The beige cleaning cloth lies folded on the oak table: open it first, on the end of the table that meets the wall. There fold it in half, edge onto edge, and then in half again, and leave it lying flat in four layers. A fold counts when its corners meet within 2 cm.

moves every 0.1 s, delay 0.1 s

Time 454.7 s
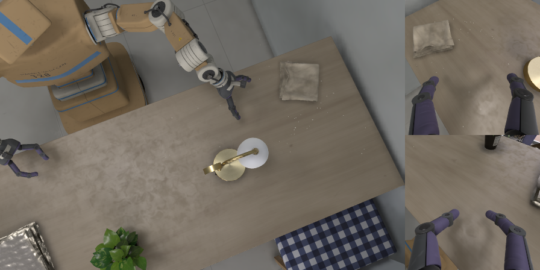C580 R352778267562570464449500414050t500467646i500533646e257740288 L537771329559579482472500404126t500575646i500426646e470728385

done
